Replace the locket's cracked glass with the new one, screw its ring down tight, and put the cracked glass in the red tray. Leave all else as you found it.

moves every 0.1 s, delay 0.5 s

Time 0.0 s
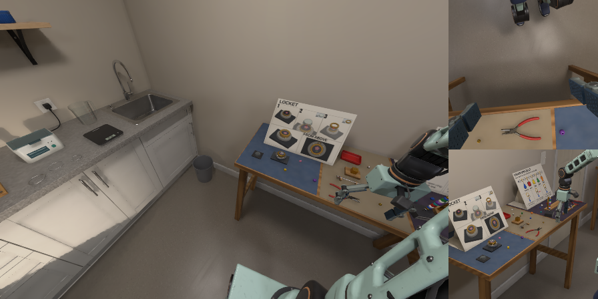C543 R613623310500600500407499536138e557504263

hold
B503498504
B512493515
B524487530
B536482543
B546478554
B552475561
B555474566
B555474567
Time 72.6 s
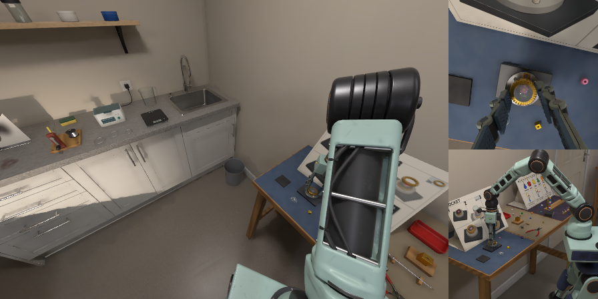C543 R603650349500600500587500451044e550524304

R500500500500502500509
hold
hold
R500498500
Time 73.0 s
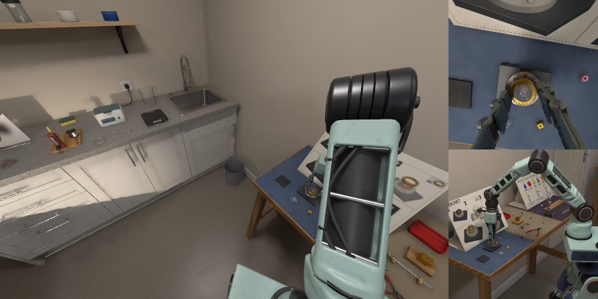C543 R603650349500600500586500449044e550524304

R500494500
R498489499500494500500
R493486497500483500500
R485487495500472500500
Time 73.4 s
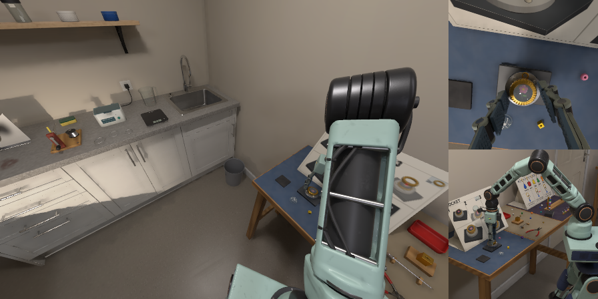C543 R603650349500600500585500447053e550524304

R476492493500463500500
R469498491500458500500
R467501489500457500500
R470506490499457500500
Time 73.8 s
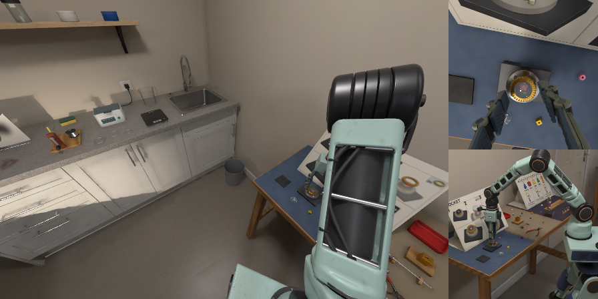C543 R602646348500600500591500458053e549521301

R476512492499456500500
R483516495499460501500
R491517498500468501500
R496515499500478500500
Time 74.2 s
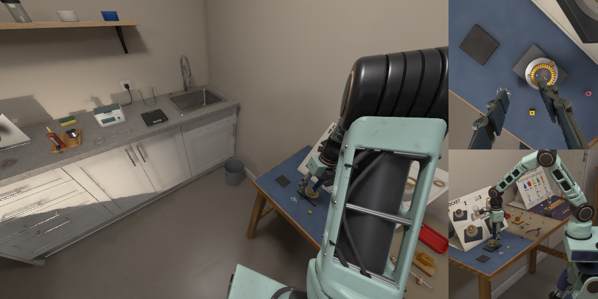C543 R589644345501600501599499517053e547515293

R498511500500491500500
R499506499
R500503499
hold
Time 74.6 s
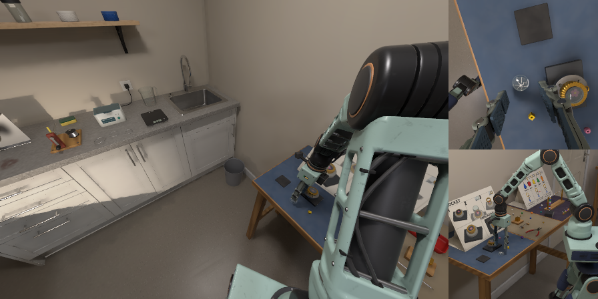C543 R581650343501600500572499569053e549515292

hold
hold
R500503501500500500490
R499507501
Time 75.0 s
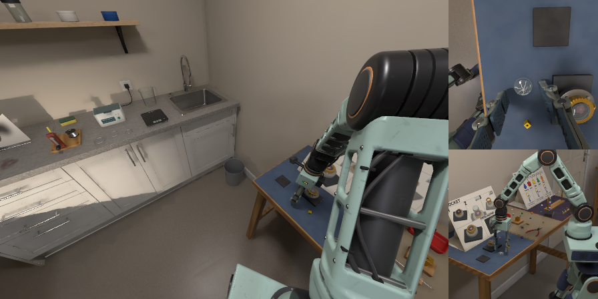C543 R580653342501600500566499575053e550516293

R499510501
R500510500
R501508500
R501506500
R500503500
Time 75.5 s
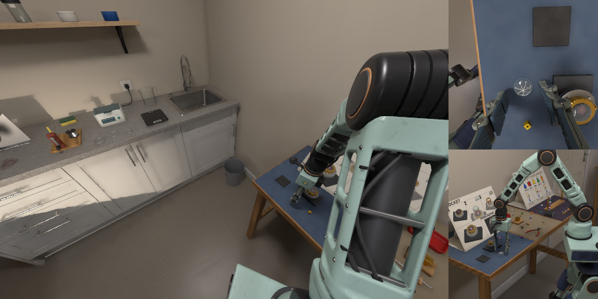C543 R580655343500600500566499575045e550517294

hold
hold
R500500500500500500482
hold
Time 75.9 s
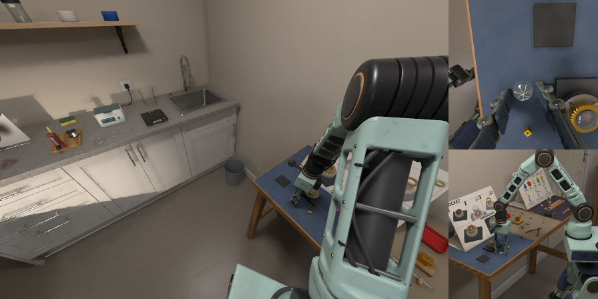C543 R580659343501600500566499575043e551518297

hold
hold
hold
hold
R500497500500500500493
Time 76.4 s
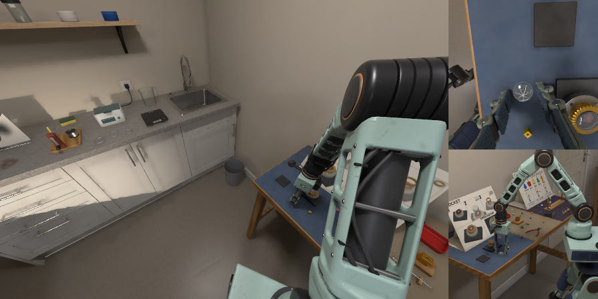C543 R580659343501600500566499575041e551518297

R499493500500500500504
R500486499500496500500
R503478497500490500500
R509474491500486500500
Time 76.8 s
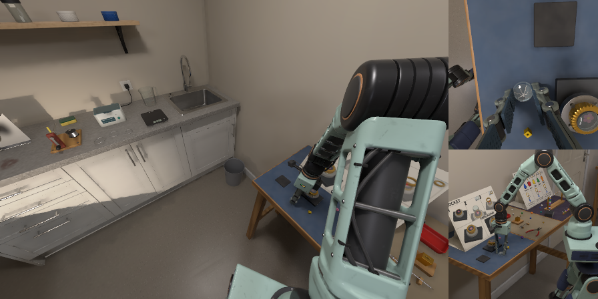C543 R580659343501600500566499575029e551518297

R516475482500485500500
R524480474499485501500
R532488468499485500500
R535496464499485500500
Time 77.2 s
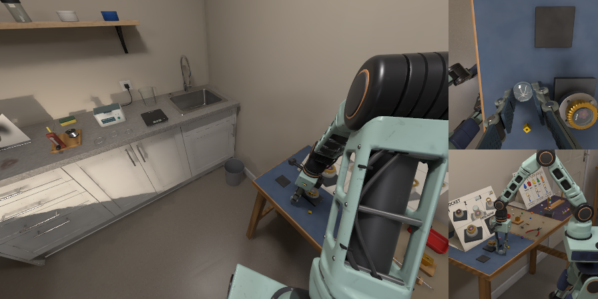C543 R580653342501600501561499579029e550515292

R536499464500485500500
R537500464500484500500
R538500465500484499500
R538500465499485499500
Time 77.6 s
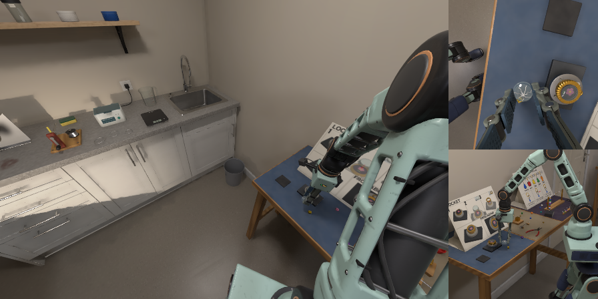C543 R590644331500600501541499591029e554510282

R538500466499485500500
R540500467499485500500
R542500468500485499500
R544500469500484499500
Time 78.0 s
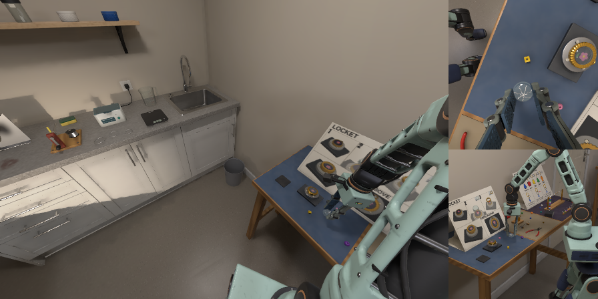C543 R606644315500600501518499598029e562509275

R545500471500485499500
R545500474500485500500
R546499477500484499500e528512489
R547499481499484499500e528514490
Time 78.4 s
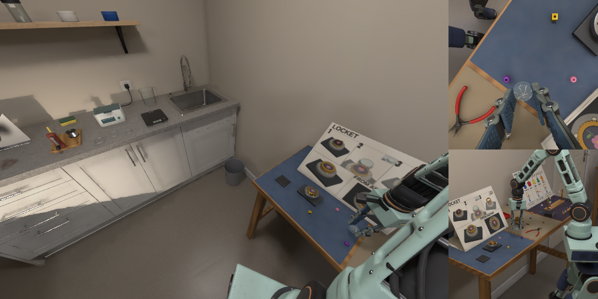C543 R624644300500600501495499600029e571510271

R548500485499485499500
R550501493500485499500
R552501499500485499500
R552501506500489499500
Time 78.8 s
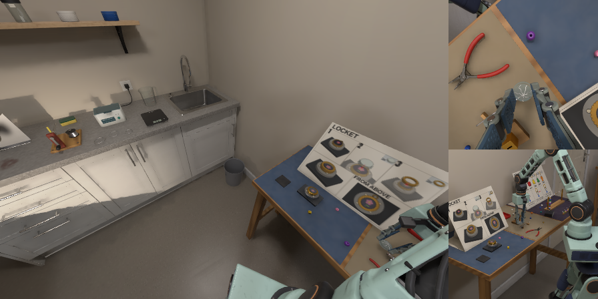C543 R643644288499600501472499596029e582515266

R549501513501495499500
R546501519
R543502523500500499500
R536503524
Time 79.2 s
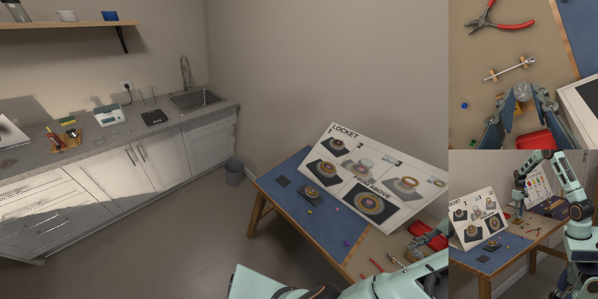C543 R665644284499600500450499587029e596524265

R530504523
R523506519
R516510514
R510512509
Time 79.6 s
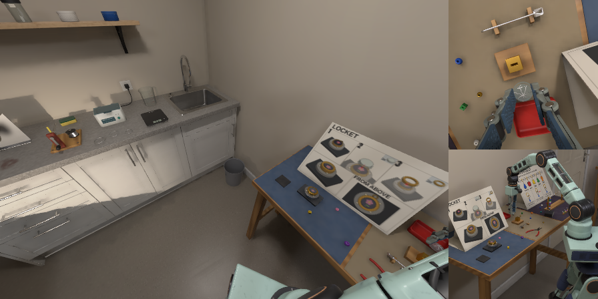C543 R686644291499600500446499584029e609541268

R505510504
R502506501
R500502500
hold
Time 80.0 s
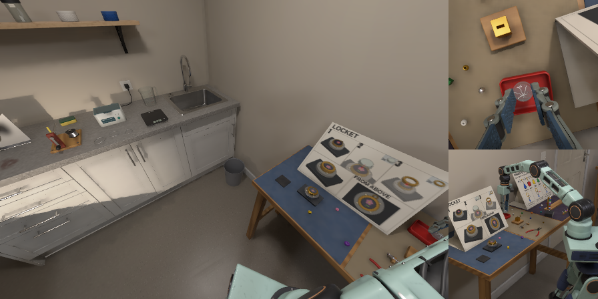C543 R696647300499600500446500584029e616556272

hold
hold
hold
R500505501
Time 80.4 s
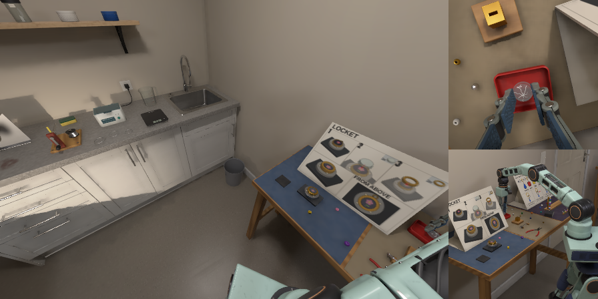C543 R697650301500600500447499584029e617559273

R500510502
R500515502
R500516501
R500513501
R500508501
hold
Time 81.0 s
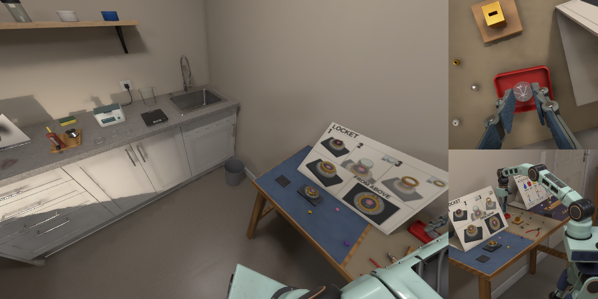C543 R697652301500600500447499584029e618560273

hold
R500502500500500500515
R500502500500500500513
hold
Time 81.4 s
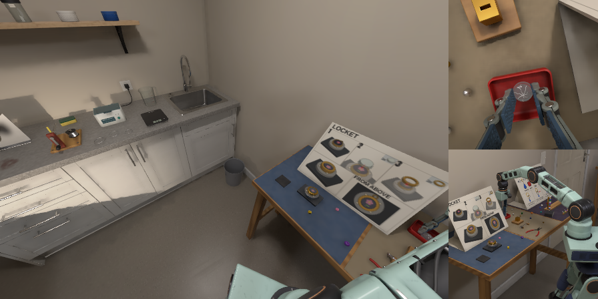C543 R697658301500600500447499584029e618563274

hold
R499498500
R499494500
R500488500
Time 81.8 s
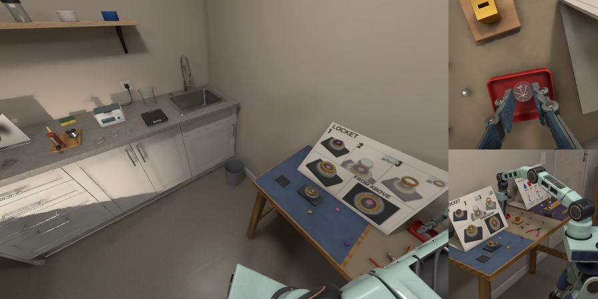C543 R697658301500600500446500584033e618563274

R500479499
R498472498
R491467493
R484463487
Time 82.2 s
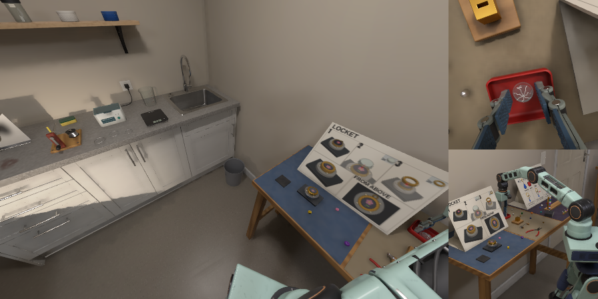C543 R697658301500600500446500584042e618562274

R477463480
R474467477
R474474477
R476480479
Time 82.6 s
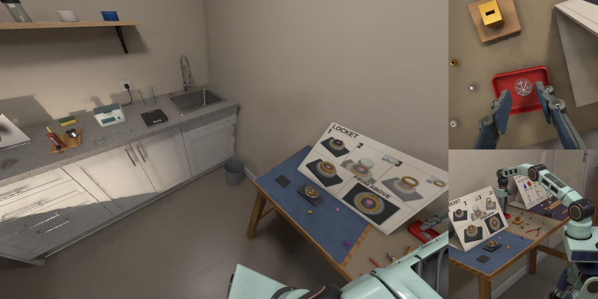C543 R696648301500600500446500584042e615554273

R481485484
R487489489
R493495494
R497499497
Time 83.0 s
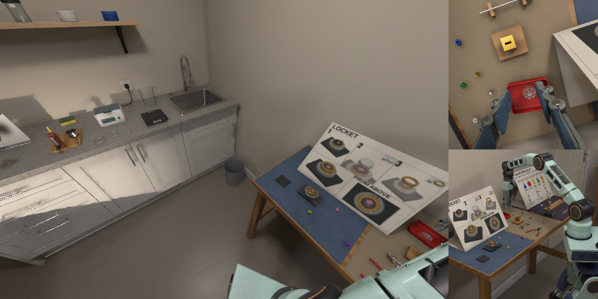C543 R686633292501600501446500584042e605534267

hold
hold
hold
hold
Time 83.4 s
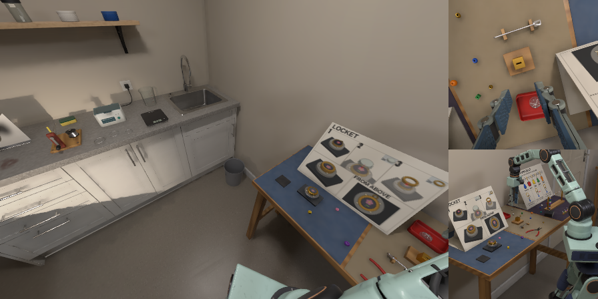C543 R679627286501600501446500584042e599527264

R501500501
hold
hold
hold
hold
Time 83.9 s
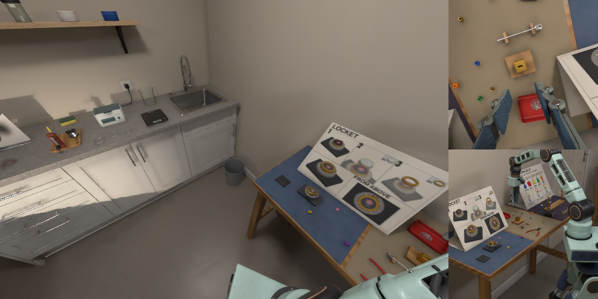C543 R678627286500600500447500584042e599527264

hold
hold
hold
hold
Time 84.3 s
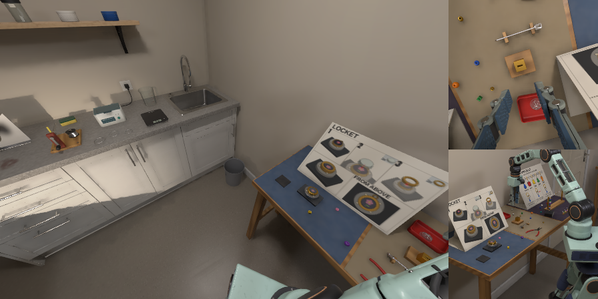C543 R678627286500600500446500584042e599527264

hold
hold
hold
hold
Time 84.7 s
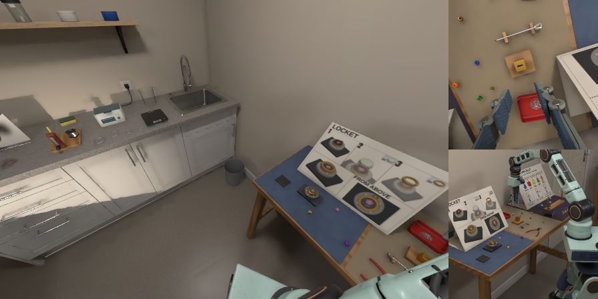C543 R678627286500600500446500584042e599527264

hold
hold
hold
hold
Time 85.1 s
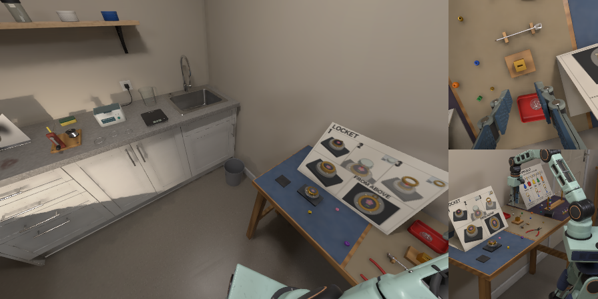C543 R678627286500600500446500584042e599527264

done
